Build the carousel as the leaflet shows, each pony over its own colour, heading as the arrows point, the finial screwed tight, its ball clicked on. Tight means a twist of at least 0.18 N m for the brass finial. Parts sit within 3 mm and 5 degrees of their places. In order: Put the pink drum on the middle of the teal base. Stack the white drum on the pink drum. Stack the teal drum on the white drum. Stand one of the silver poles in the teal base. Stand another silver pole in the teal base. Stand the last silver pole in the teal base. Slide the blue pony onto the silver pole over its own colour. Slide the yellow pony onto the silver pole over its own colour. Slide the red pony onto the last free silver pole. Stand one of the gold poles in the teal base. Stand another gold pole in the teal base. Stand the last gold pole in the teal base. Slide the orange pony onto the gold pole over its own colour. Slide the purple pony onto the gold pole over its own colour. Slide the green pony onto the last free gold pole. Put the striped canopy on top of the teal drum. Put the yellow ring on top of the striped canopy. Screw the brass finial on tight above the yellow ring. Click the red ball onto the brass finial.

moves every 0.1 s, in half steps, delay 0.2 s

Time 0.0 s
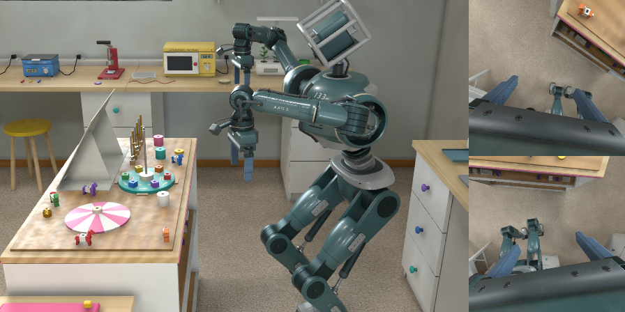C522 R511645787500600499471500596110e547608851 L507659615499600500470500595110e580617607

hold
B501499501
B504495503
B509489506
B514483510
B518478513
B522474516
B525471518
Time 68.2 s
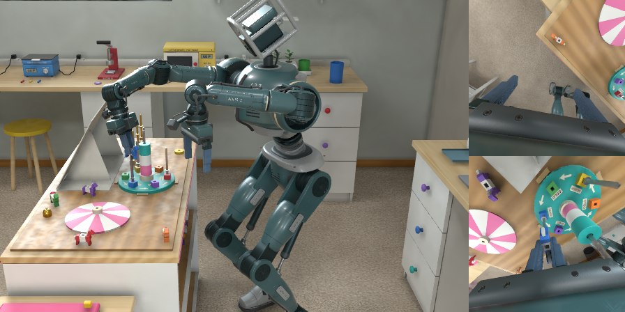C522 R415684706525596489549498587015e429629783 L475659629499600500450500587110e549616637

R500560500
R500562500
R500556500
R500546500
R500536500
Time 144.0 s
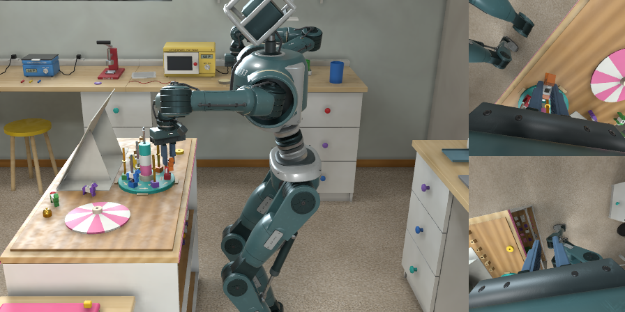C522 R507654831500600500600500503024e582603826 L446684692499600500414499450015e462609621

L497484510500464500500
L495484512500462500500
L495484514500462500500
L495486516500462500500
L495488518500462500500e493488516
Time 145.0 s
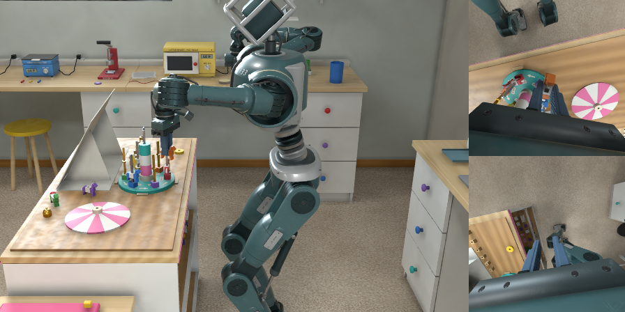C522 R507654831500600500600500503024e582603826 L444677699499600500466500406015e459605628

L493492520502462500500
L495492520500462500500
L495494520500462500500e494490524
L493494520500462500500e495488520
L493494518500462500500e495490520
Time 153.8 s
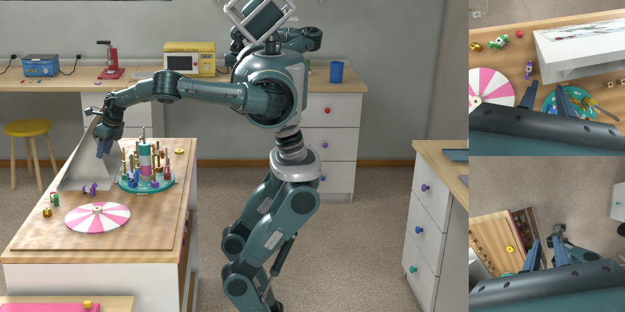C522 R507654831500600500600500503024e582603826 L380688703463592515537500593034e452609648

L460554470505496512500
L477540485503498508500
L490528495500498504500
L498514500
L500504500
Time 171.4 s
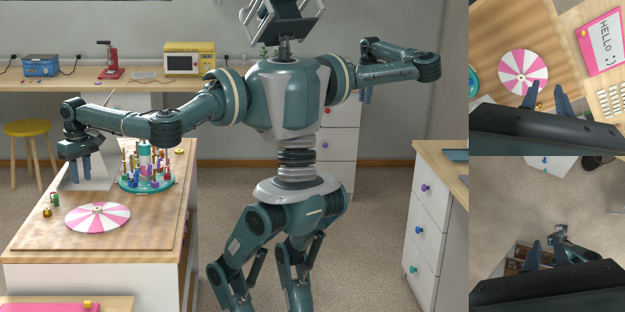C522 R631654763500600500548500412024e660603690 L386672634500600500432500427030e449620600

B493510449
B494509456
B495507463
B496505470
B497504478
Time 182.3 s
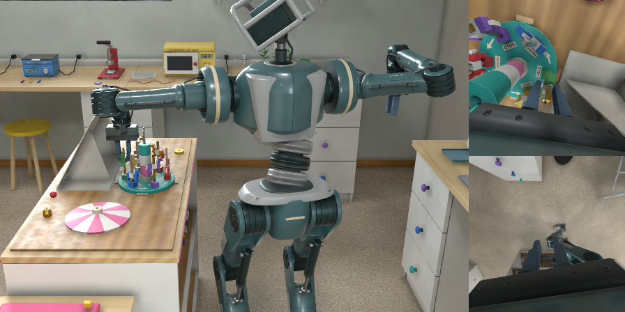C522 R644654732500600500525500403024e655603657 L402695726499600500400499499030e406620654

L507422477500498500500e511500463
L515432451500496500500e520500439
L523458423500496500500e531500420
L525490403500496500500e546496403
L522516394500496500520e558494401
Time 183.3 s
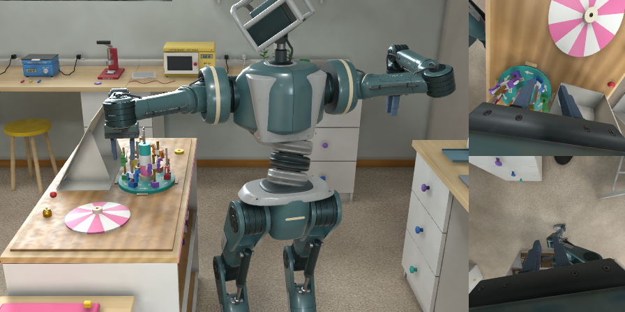C522 R644654732500600500525500403024e655604657 L408685691499600501400499493050e428617618

L461546401500496500500e554496459
L453544408500496500500e539502472
L450546413500496500500
L456540430500496500500
L465536444500496500500
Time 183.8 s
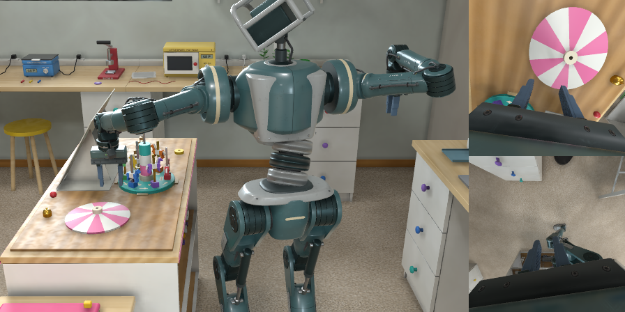C522 R644654732500600500525500403024e655603657 L398697666499600501400499490050e440617608

L475528464
L484520478e493494504
L493510492e493484504
Le495486504
L500502500
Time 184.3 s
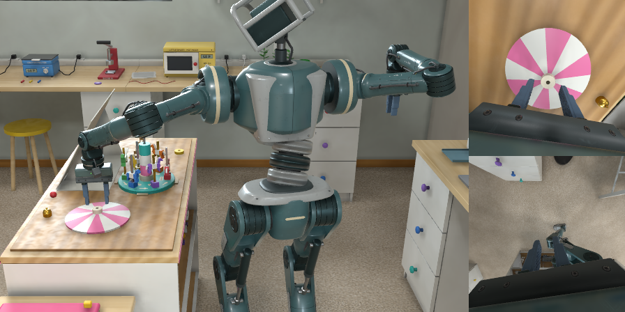C522 R644654732500600500525500403024e655603657 L391705655500600502401500488050e440616608

hold
L500500500
hold
hold
hold
L500516500500498500500
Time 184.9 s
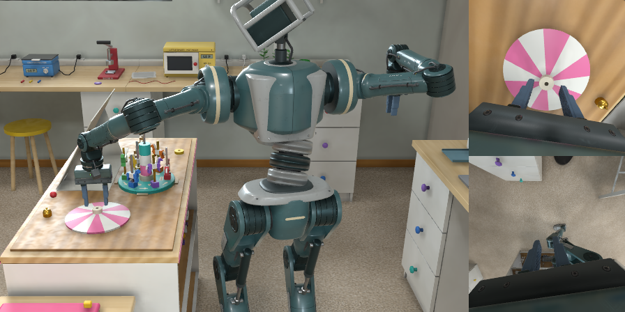C522 R644654732500600500525500403024e655603657 L391705655499600502401500488050e440616608

L501530502
L501530502
L501520502
L500510500
hold
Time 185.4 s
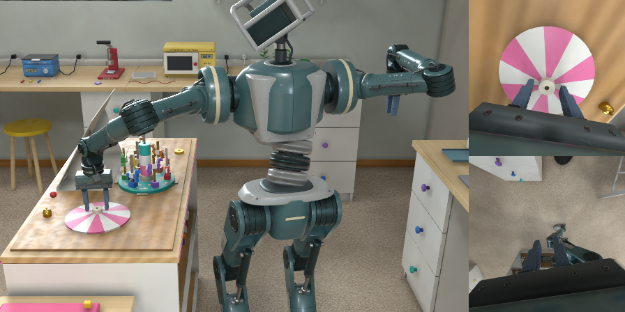C522 R644654732500600500525500403024e655603657 L391711656499600502401500487050e438617610

hold
L500500500500500500470
hold
hold
hold
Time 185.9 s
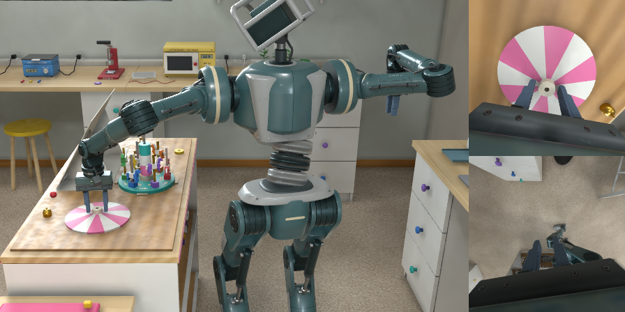C522 R644654732500600500525500403024e655603657 L391711655499600502401500487035e438617610

hold
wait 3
L500484500
L503462501
L506434504
L509414510500498500500e529470484
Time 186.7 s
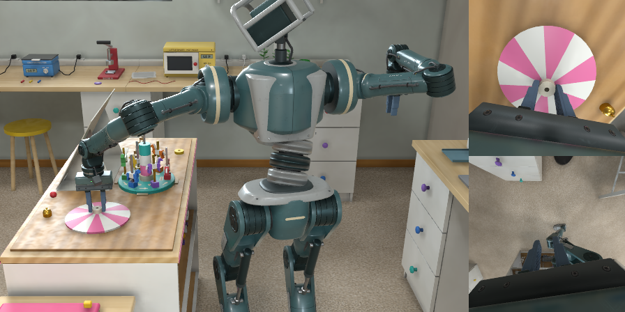C522 R644654732500600500525500403024e655603657 L391709655499600501401500487031e439616609

L518402517e529468486
L527400525500498500500e528466489
L537404534e523468492
L544410544e517474494
L552420555e506478500
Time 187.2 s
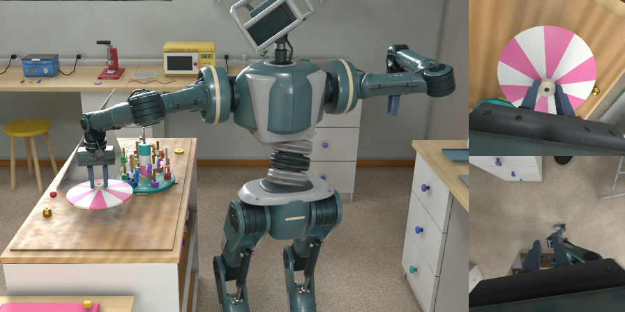C522 R644654732501600500525500403024e655603657 L396686659499600501401499486031e446607606

L556430561501498497500
L559440569
L557446576500498500500
L553450584500498500500
L546450588e437496544
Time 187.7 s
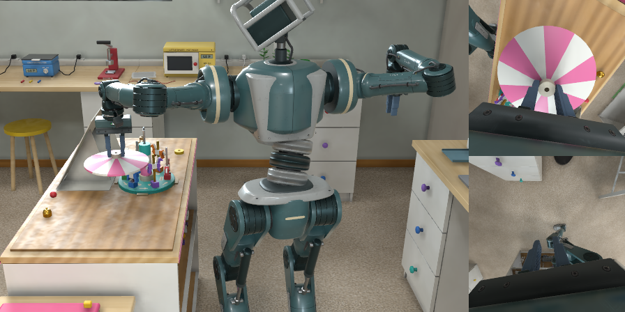C522 R644654732500600500525500403024e655603657 L410666675499600502401499485031e443602608

L536450591e423506559
L529452596
L520454599
L512458601500498500500
L506466601
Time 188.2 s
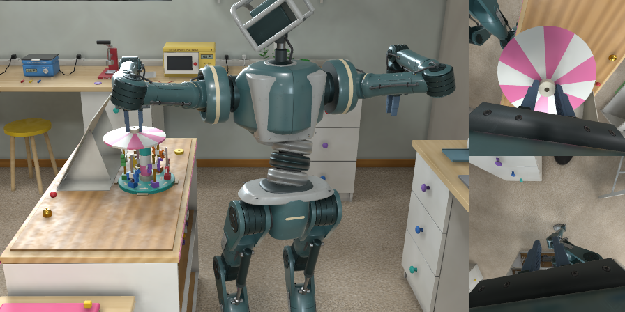C522 R644654732500600500525500403024e655603657 L421652701499600501401499484031e423602625

L504480600502498499500
L500504584
L500526563
L501534534500500500500
L500528513
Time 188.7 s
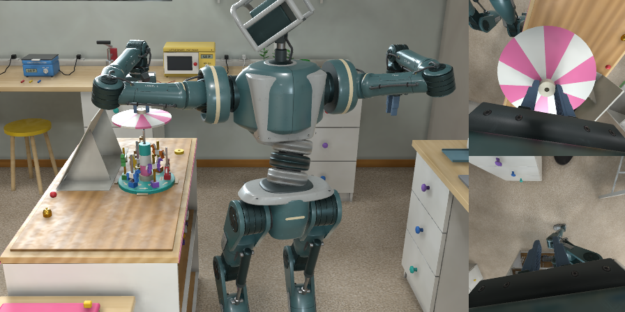C522 R644654732500600500525500403024e655603657 L421649724500600502401500483031e407612651

L501516502
L500506500
hold
hold
L500500500
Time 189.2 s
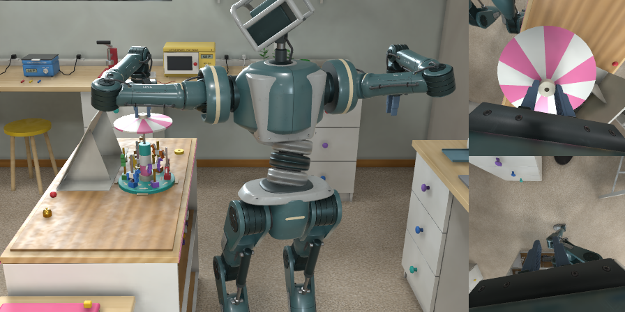C522 R644654732500600500525500403024e655603657 L421654725500600502401500483031e407613652

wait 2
L500508500
L500516500
L499520498
L499516498
L500508500
L500502500
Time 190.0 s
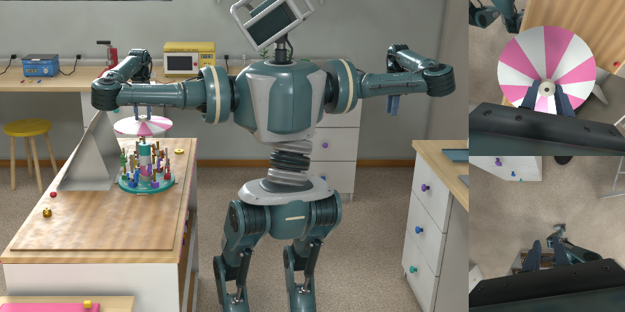C522 R644654732500600500525500403024e655603657 L421657725500600501401500483031e407612651

hold
hold
L500516500501498502500
L500532500
L500546500
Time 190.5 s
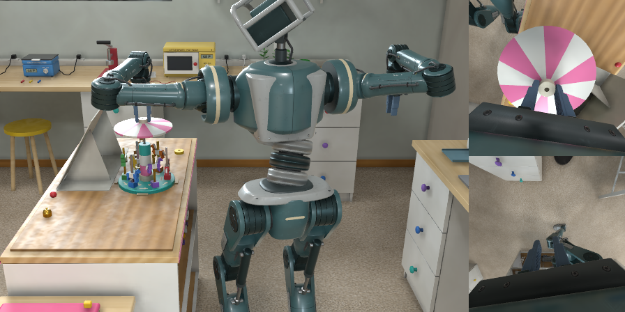C522 R644654732500600500525500403024e655603657 L421659725499600502402499482031e407612651

L500548500
L500546500
L500538500
L500526500
L500516500
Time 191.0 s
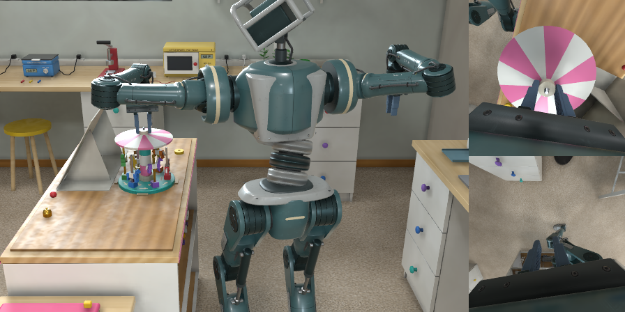C522 R644654732500600500525500403024e655603657 L421670725499600502402499482031e408612651

hold
hold
hold
L500502500498500501513
L500498500
L500490500
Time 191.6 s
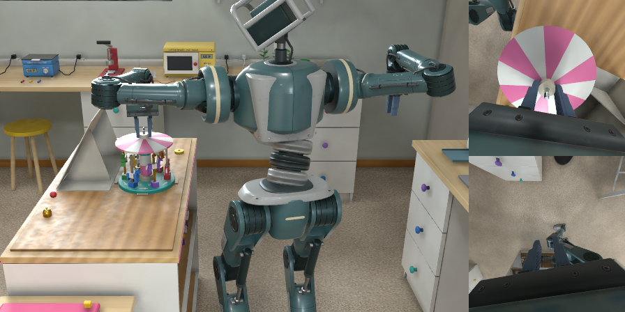C522 R644654732500600500525500403024e655603657 L421672725499600502402499482031e407612651

L500478500
L500470500
L500468500
L500474500
L500482500
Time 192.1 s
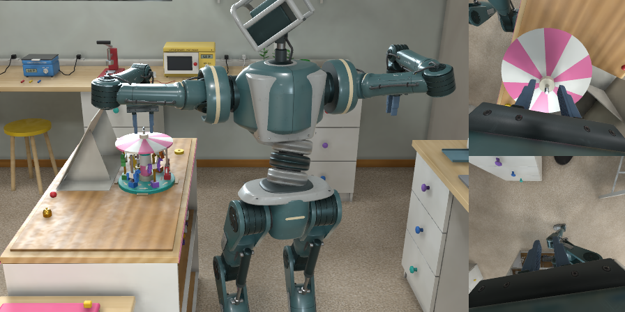C522 R644654732500600500525500403024e655603657 L421667725498600501402499482044e408612651

hold
hold
hold
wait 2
Le503480497
hold
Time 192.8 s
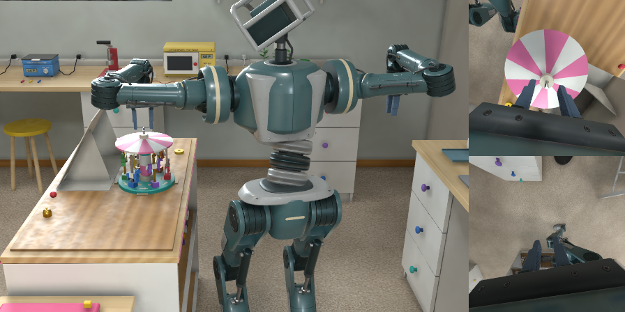C522 R644654732500600500525500403024e655603657 L421664725499600501402499482044e408612651

L500500500500500500500e504470501
Le506464498
L499500498e508458499
Le510456499
Le511452503
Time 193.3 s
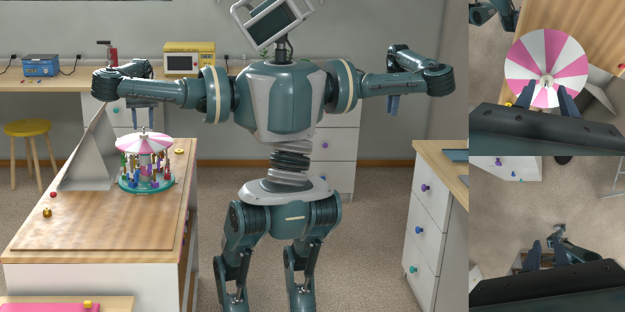C522 R644654732500600500525500403024e655603657 L421664725499600501402499482044e409604651

Le515446506
Le515450508
hold
hold
hold
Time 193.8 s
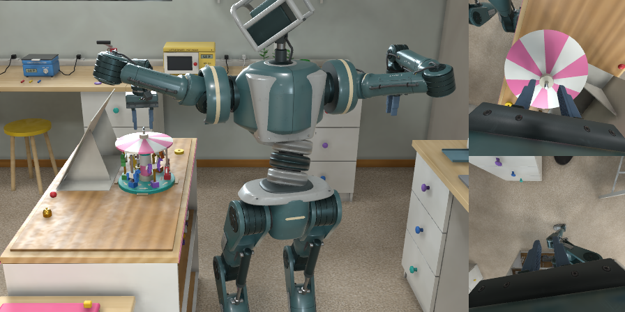C522 R644654732500600500525500403024e655603657 L421664725498600501402499482044e412592653

L500482500
L500460500
L498434501
L499420503
L490438509504498499500
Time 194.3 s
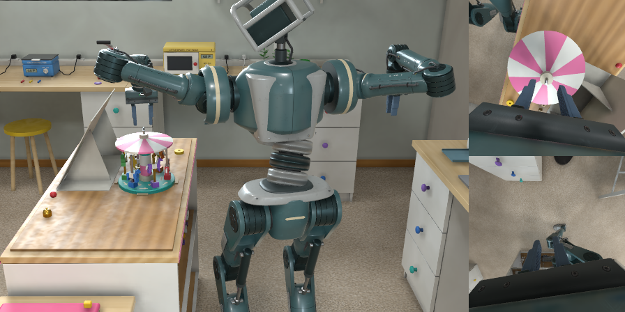C522 R644654732500600500525500403024e655603657 L421657725498600501402499482044e413590651

L479472520507494496500
L459512537511486494500
L446540554514480491500
L445560564514478491500
L453568568511480490500
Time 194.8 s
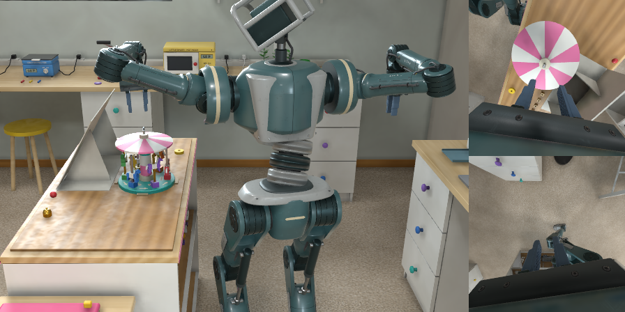C522 R644654732500600500525500403024e655603657 L414652733502600509404505474044e411593653

L468564561508484493500
L480554549506486494500e486526540
L489548542504488494500e498478545
L493550549503490495500e507448565
L501558561501490496500e511448589
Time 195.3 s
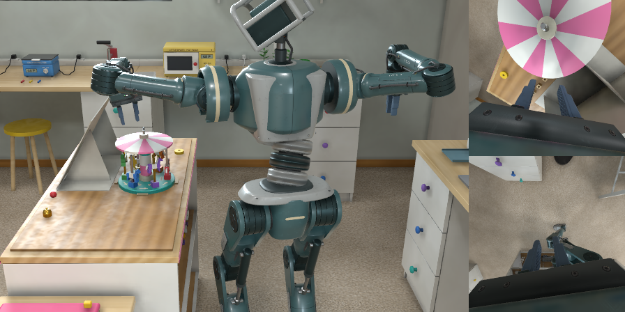C522 R644654732500600500525500403024e655603657 L406667747508598516409514461044e406602664

L511564570499490496514
L523568575497490497500
L534568577497492497500
L545564578496496499500
L553558577494498500500
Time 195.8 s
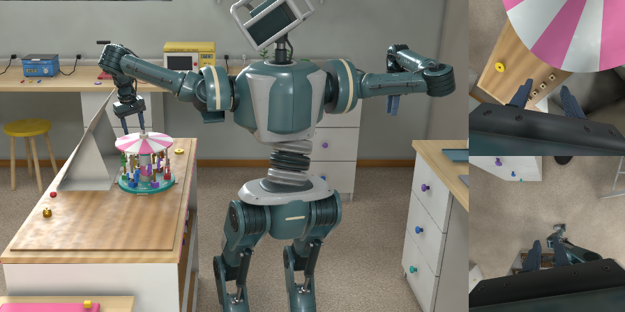C522 R644654732500600500525500403024e655603657 L410683765511598514413516453058e410595691

L561552577492498503500
L569546574493500504500
L574538572494502506500
L562526555496502506500e561504583
L535512529e540494546
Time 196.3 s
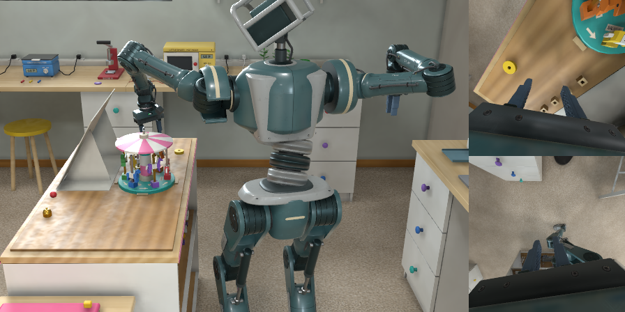C522 R644654732500600500525500403024e655603657 L426696784508599507413511452058e422599719

Le515492514
hold
hold
B500500497
B500500485
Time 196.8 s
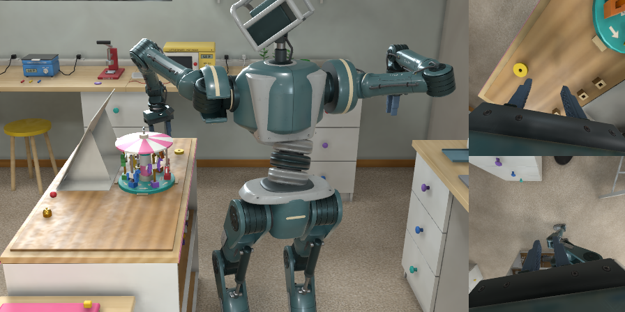C522 R644654732500600500525500403024e655603657 L430698788507600506413509452058e427598725

B500500467
B500500450
B500500440
B500500439
B500500447
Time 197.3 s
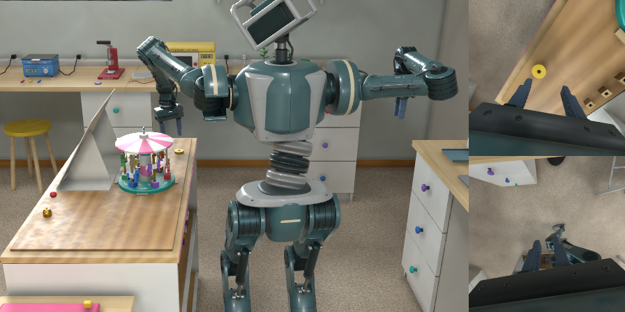C522 R650654718500600500512500401024e652603643 L446698801508600505407509463058e434598739

B500500463
B500500483
hold
hold
hold
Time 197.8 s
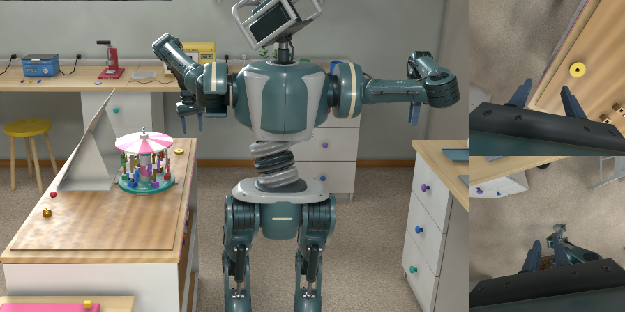C522 R655654706500600500501500400024e648603630 L460698811508600504404509474058e442598750

hold
L500500500
R500508500e500510500 L500510500e500510500
R500524500e500526500 L500526500e500526500
R500542500e500540500 L500540500e500540500
R500548500e500544500 L500546500e501546502
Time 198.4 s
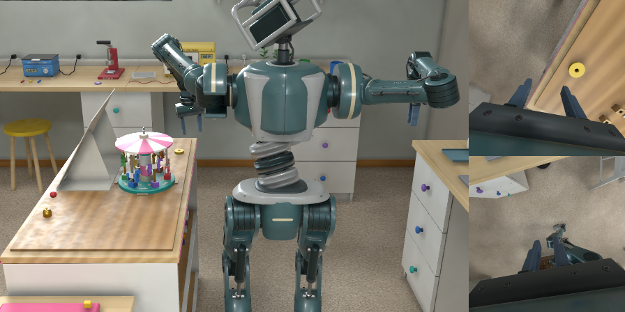C522 R655656706500600500501500400024e648605630 L460701811508600505404509474058e442600750

R500546500e500544500 L500546500e501546502
R500536500e500542500 L500538500e500540500
R500520500e500526500 L500520500e499524498
hold
hold
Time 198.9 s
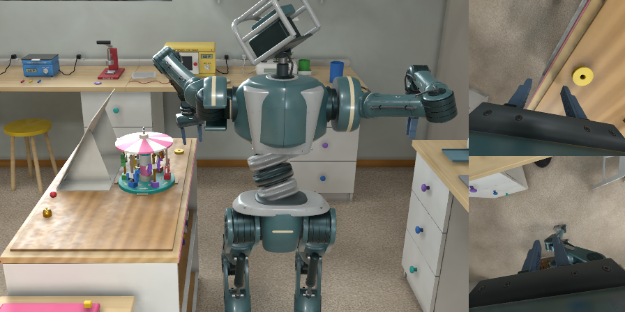C522 R654666706501600500501500400024e648616630 L460711811508600504404509474058e442611750

L500502500
hold
hold
L494494494498496501500
L485486488498492504500e484492486
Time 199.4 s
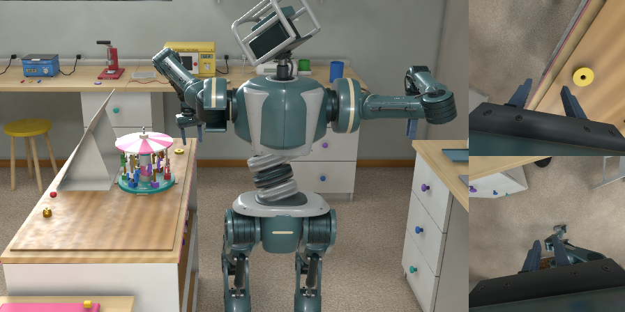C522 R654666706500600500501500400024e648616630 L460710811508600505404509474058e442611750

L467484474499486506500e473484477
L451490460498482508500e472478470
L445500454496480509500
L452508457495482508500
L465512470496486505500e479504485
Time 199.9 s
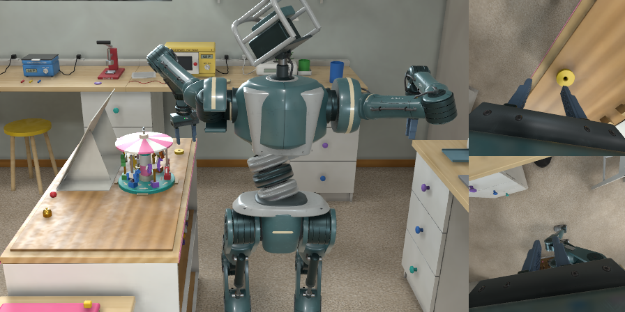C522 R654666706500600500501500400024e648616630 L451708803502600503408503462058e437606745

L480514484498492504500e483512492
L490512492e492510498
L498506497498498501500e498506501
L499502498
hold
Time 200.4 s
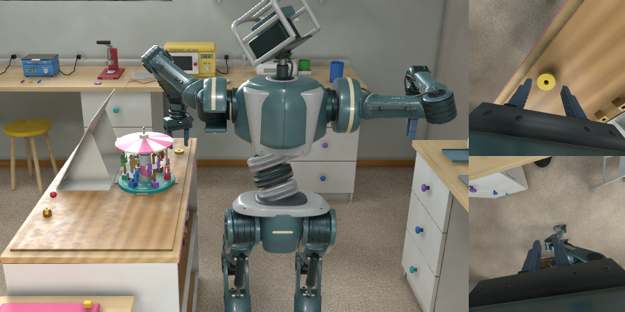C522 R654666706500600500501500400024e648616630 L446711799499600501411500455058e433607742

hold
hold
L503516501
L503530501
L503530501
L503520501
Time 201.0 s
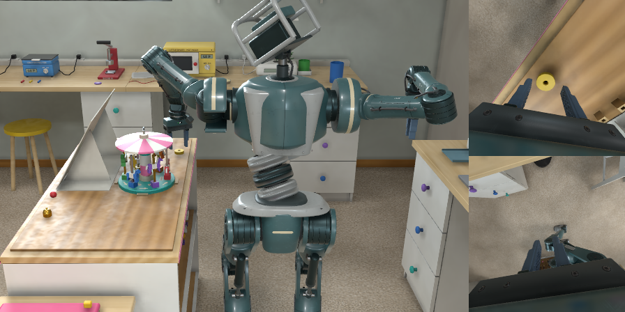C522 R655666706500600500501500400024e648616630 L446713799499600501411500455058e434609744

L501510502
hold
hold
L502500499500500500470
hold
